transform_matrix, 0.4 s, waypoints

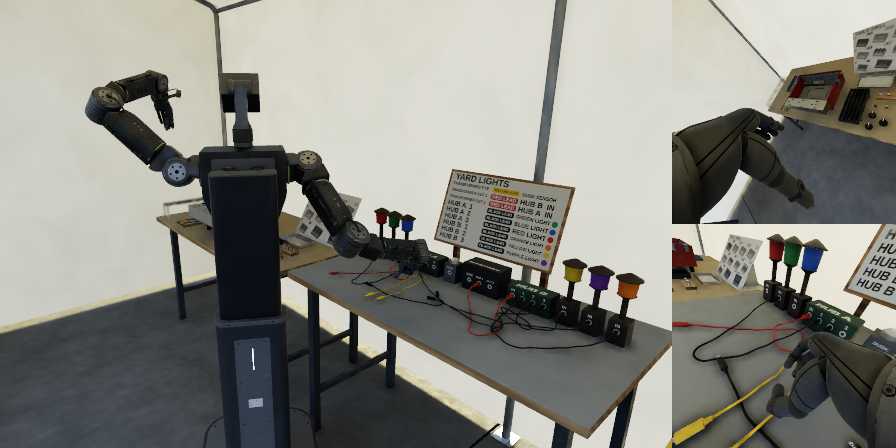R 92 -553 891, 27 43 -86, 85 -52 1, 15, tips 14 20 91, 14 58 92, 6 37 63, -8 34 55, -18 33 50. L 478 305 1435, 0 0 -100, -100 0 0, 81, tips 13 10 103, 18 -89 104, 3 -90 105, -11 -90 102, -24 -88 86. Base. Camera -1462 -54 1570, 95 -16 -28, -16 -99 0
right matrix: 0.449 0.853 0.267 0.092 0.738 -0.523 0.426 -0.553 0.503 0.006 -0.864 0.891; gripper: 0.015; thumb: 0.014 0.020 0.091; index: 0.014 0.058 0.092; middle: 0.006 0.037 0.063; ring: -0.008 0.034 0.055; little: -0.018 0.033 0.050
left matrix: 0.000 -1.000 0.000 0.478 -1.000 0.000 -0.001 0.305 0.001 0.000 -1.000 1.435; gripper: 0.081; thumb: 0.013 0.010 0.103; index: 0.018 -0.089 0.104; middle: 0.003 -0.090 0.105; ring: -0.011 -0.090 0.102; little: -0.024 -0.088 0.086
base: 0.000 0.000 0.000

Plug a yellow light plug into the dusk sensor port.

right matrix: 0.024 1.000 0.016 0.064 0.864 -0.028 0.503 -0.530 0.503 0.002 -0.864 0.878; little: -0.017 0.033 0.050
